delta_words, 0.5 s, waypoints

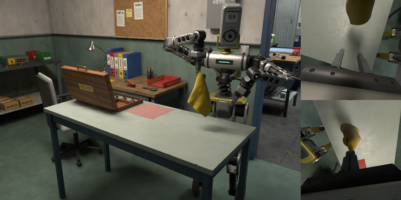R 285 319 1574, 1 100 0, -64 0 -77, 2. L 472 487 1450, -40 88 24, 52 1 85, 40. Base. Camera 680, 0 30 95, 100 1 0

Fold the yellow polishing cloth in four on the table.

R right 0 cw 1 close 1 L right 0 B500500500
